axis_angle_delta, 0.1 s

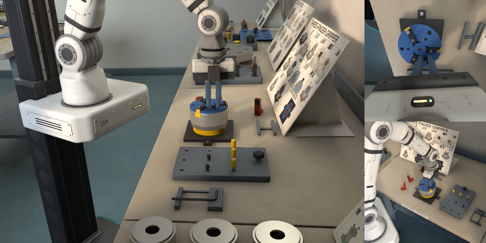R 480 88 101, -1 -1 -100, 84 55 -2, 14. Base. Camera 981 -771 468, -53 75 -39, 83 56 -5

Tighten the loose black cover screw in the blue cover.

position: 0.0 0.0 0.1; rotation: 0.01 0.00 1.00 27.0
base: 0.0 0.0 0.0
